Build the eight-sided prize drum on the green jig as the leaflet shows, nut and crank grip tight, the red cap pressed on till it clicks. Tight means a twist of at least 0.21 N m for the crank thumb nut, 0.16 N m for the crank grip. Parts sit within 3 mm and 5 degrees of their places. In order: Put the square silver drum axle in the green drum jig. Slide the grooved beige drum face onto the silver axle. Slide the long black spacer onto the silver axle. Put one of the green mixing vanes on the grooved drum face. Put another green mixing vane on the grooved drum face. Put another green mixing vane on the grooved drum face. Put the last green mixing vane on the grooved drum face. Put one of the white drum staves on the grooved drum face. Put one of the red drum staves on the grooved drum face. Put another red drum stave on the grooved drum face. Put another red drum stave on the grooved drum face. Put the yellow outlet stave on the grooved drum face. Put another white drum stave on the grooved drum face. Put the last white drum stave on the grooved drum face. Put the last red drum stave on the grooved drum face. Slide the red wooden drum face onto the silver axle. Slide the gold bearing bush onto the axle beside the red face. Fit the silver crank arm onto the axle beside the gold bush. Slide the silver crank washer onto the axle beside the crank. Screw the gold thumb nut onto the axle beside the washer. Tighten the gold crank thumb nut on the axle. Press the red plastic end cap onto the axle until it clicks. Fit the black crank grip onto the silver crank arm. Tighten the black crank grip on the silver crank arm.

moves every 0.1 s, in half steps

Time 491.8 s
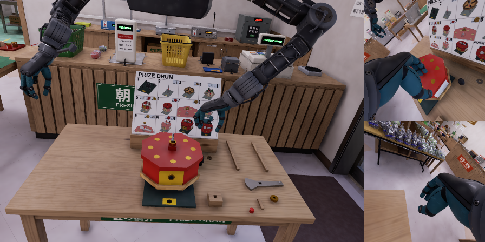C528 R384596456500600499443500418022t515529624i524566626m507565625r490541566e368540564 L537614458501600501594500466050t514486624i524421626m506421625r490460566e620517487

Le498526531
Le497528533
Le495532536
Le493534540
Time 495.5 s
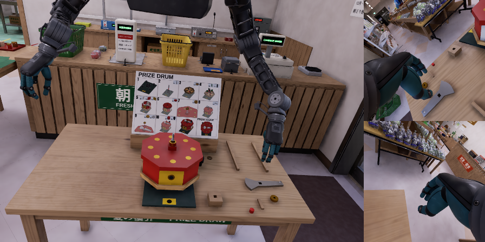C528 R384595456500600499443500418022t515529624i524566626m507565625r490541566e368540564 L599642457499600500517500599050t514486624i524421626m506421625r490460566e579549554

L519566499501460498500e489520480
L519572499499462497500e493520473
L512582500498472499500e492526463
L507586500500484500500
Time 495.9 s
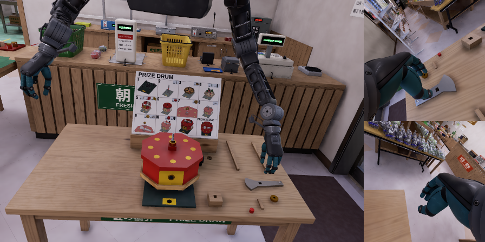C528 R384595456500600499443500418022t515529624i524566626m507565625r490541566e368540564 L602656456500600499492501600050t514486624i524421626m506421625r490460566e577554548

L504572500
L503548499
L502526501
hold
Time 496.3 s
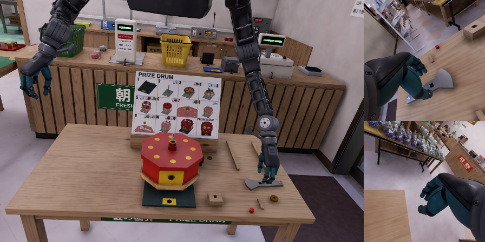C528 R384595456500600499443500418022t515529624i524566626m507565625r490541566e368540564 L603668456500600500489500599050t514486624i524421626m506421625r490460566e580556541

hold
hold
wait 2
L499512502
L499524502
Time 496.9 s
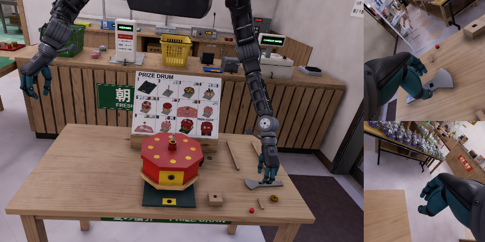C528 R384595456500600499443500418022t515529624i524566626m507565625r490541566e368540564 L603668456500600500489500599050t514486624i524421626m506421625r490460566e580556540

L500532500
L501536498
L502534501
L502528501e488514477
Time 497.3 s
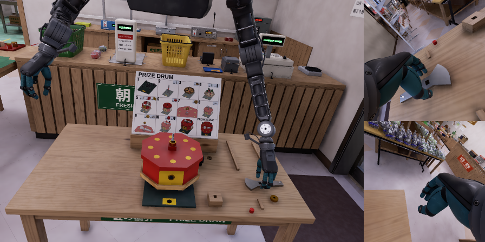C528 R384595456500600499443500418022t515529624i524566626m507565625r490541566e368540564 L603675456500600500489500599050t514486624i524421626m506421625r490460566e582558534

L499516502e490510489
Le498504496
hold
Lt501494500i500505500m500504500
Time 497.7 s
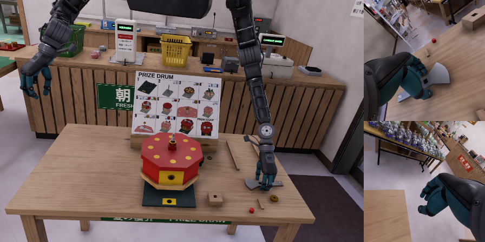C528 R384595456500600499443500418022t515529624i524566626m507565625r490541566e368540564 L603677456500600499489501599050t514486624i524421625m506421625r490460566e581559533

hold
Lm500505500
Lt500496500i500506500m500504500
Lt500497500m500504500
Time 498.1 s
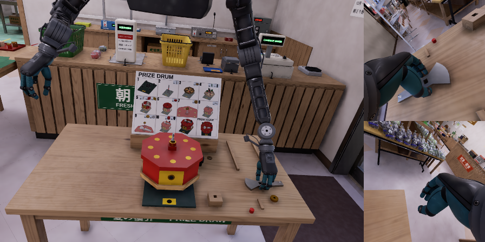C528 R384595456500600499443500418022t515529624i524566626m507565625r490541566e368540564 L603677456500600499489501599037t515479624i524427626m506427625r490460566e581559533

Lt500497500i500506500m500504500
Lt500497500i500506499m500504500
Lt500497500i500506499m500504500
Lt500497500i500505500m501504500
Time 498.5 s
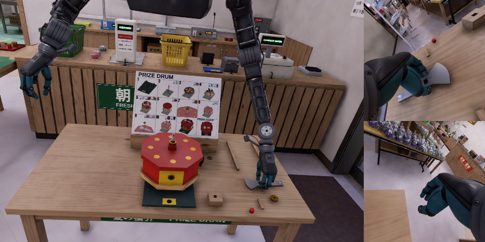C528 R384595456500600499443500418022t515529624i524566626m507565625r490541566e368540564 L603677456500600500489500599030t515477624i524432625m506432625r490460566e581559533

Lt499500500i500499500m501500500
Lt500489498i499504499m500504499r500500499
Lt502477493i498509497m499509496r500500497
Lt503469489i498515495m499514494
Lt503472490r500500497
